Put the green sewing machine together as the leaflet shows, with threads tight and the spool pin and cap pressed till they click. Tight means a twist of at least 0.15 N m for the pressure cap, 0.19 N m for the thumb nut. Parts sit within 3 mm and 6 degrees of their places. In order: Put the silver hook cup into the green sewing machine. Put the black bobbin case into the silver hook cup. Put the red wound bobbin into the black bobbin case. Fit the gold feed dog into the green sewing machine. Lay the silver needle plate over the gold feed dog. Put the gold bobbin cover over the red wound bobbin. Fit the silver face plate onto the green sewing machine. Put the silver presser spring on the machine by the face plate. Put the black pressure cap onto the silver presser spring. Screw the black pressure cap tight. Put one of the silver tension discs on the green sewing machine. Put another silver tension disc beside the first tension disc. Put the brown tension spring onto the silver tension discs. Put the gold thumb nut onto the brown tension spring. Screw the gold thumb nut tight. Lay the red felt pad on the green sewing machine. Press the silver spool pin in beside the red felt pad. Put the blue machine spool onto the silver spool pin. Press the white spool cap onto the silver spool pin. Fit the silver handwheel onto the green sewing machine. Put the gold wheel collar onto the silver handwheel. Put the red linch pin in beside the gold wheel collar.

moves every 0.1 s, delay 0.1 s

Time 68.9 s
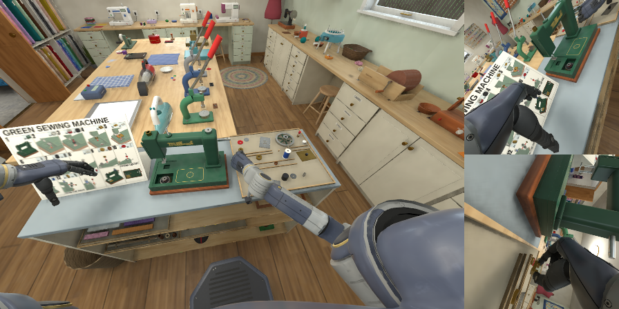C549 R515641362535551579408500540008t515530624i515561625m506544568r490541560l479541555e587623270 L374613312500600500455500411096t515512623i521394624m504394625r487393622l472396602e383599228 E489550

R493480471
R487483469500497500500t499504499i500496499
R481487470500493500500t500505499i501495499r500500499
R476492471501491500500t500506499i501494499m500500499r500501498l500500499
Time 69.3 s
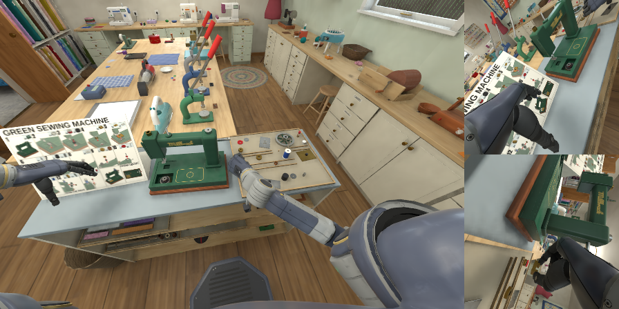C549 R511634351532550580407500537008t515530624i515561625m506544568r490541560l479541555e587623269 L374613313500600500455500411096t515512623i521394624m504394625r487393622l472396602e383599229 E489550

R472495471501491500500t500504499i501497499
R471496472500491500500t500503499i500497499r500500499
R472495473501491500500r500500501
R473495473501492499500m500500501l500500501
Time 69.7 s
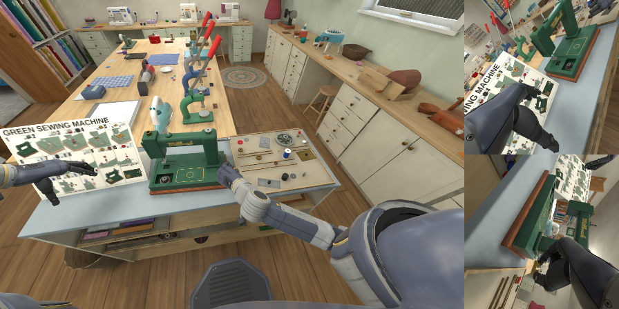C549 R498631339520549584403500524008t515530624i516561625m506544567r490542559l478541554e584624271 L374613313500600500455500411096t515512623i521394624m504394625r487393622l472396602e383599229 E489550

R473496474501491500500e484509500
R470498479500492500500e479511496
R467500485500493500500e472513492
R465502493501494500500e466514485
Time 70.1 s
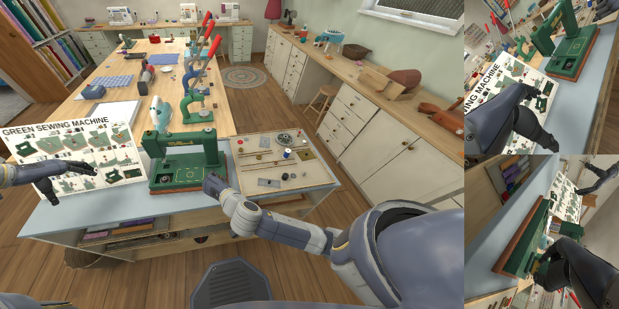C549 R484630329510549587401500512008t515530624i515561625m506544568r490542560l478541554e574629269 L374612313500600500455500411096t515512623i521394624m504394625r487393622l472396602e383599229 E489550

R465503499501495500500t500504499e461515475
R468503500501495501500t500505499i501495499m500500499e457513462
R472504499501495501500t500506499i501494499r500500499l501500499e451509444
R472503499501496500500t500508498i501493498m500500498r500500498l501500498e442500436
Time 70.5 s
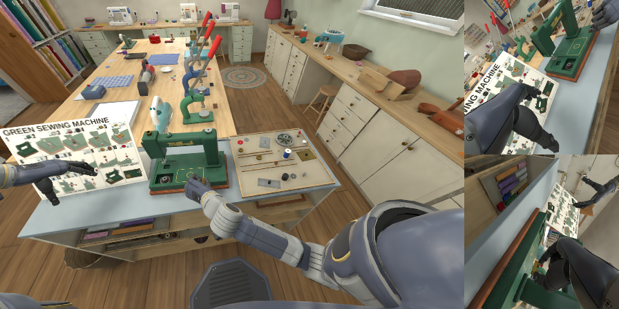C549 R470631328504548588400500505008t515530624i515561625m506544567r490542560l478541555e561634259 L374613313500600500455500411096t515512623i521394624m504394625r487393622l472396602e383599229 E489550

R467503497501495500500t500509498i501492498m500500497r500501497l500501498e440491447
R462498501502495501500i501491498l500501498e446488470
R460500501501495501500t501510498m500501498r500501498e455488486
R461501504501495501500i501490497m500501498l500500499e462489496
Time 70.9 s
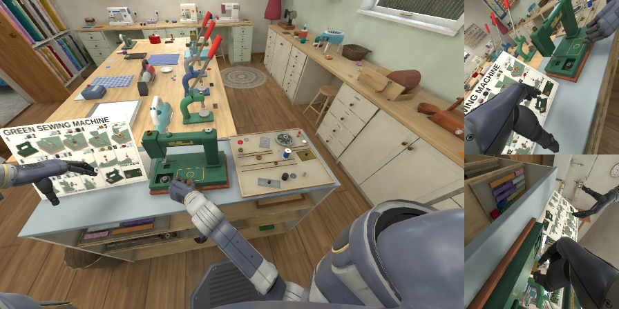C549 R455633328498547588400501498007t514531624i516561625m507544564r490543558l478541552e536631237 L374613313500600500455500411096t515512623i521394624m504394625r487393622l472396602e383599229 E489550

R464503505501495501500
R468506508501496500500
R472508517
R476509526
